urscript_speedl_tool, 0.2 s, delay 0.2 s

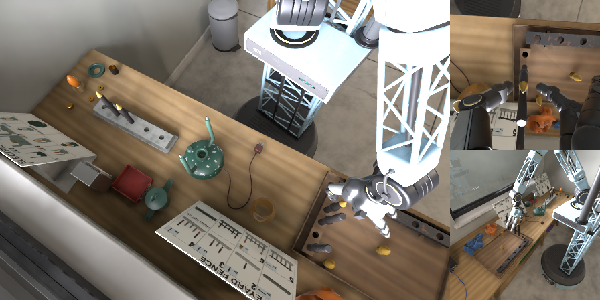R 321 772 117, 0 100 1, 86 1 -51, 46, tips 0 -36 176, 30 124 157, 0 33 178, -30 124 157. Base. Camera 974, -6 93 36, 100 6 0

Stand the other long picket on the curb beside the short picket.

speedl(in_tool([0.001, -0.003, 0.083, 0.00, 0.00, 0.00]), a=5)
rq_move(179)
set_thumb([0.000, 0.000, 0.000])
set_index([0.000, 0.000, 0.000])
set_middle([0.000, 0.000, 0.000])
set_ring([0.000, 0.000, 0.000])
set_base([0.000, 0.000, 0.00])
